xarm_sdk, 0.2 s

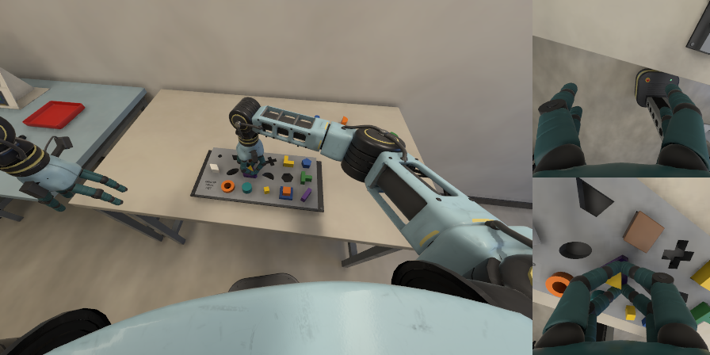R 505 -5 47, -4 -1 -100, 26 -96 0, 0, tips 19 -5 129, 19 5 129, -19 6 130, -19 -6 130. L 377 399 164, 0 0 -100, 0 -100 0, 112, tips 19 66 131, 19 -66 131, -19 -66 131, -19 66 131. Base. Camera 123 -7 561, 55 -7 -83, -13 -99 0
right.set_servo_cartesian([505.4, -5.0, 47.1, -179.8, 2.1, 15.3])
right.set_gripper_position(0)
right.move_thumb(19.3, -4.9, 129.1)
right.move_index(18.6, 4.5, 129.3)
right.move_middle(-18.6, 5.6, 130.2)
right.move_ring(-18.6, -6.1, 129.9)
left.set_servo_cartesian([377.3, 399.2, 164.3, -180.0, 0.1, 0.0])
left.set_gripper_position(850)
left.move_thumb(18.6, 66.1, 131.0)
left.move_index(18.6, -66.1, 131.0)
left.move_middle(-18.6, -66.1, 131.0)
left.move_ring(-18.6, 66.1, 131.0)
base.move(0.0, 0.0, 0.0)

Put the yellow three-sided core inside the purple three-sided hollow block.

right.set_servo_cartesian([505.3, -5.2, 45.3, -179.9, 2.1, 15.3])
right.move_thumb(19.3, -8.1, 129.2)
right.move_index(18.6, 7.7, 129.4)
right.move_middle(-18.6, 8.8, 130.3)
right.move_ring(-18.6, -9.3, 130.1)
left.set_servo_cartesian([377.6, 399.2, 164.2, -179.9, 0.1, 0.0])
base.move(0.2, -0.1, 0.0)
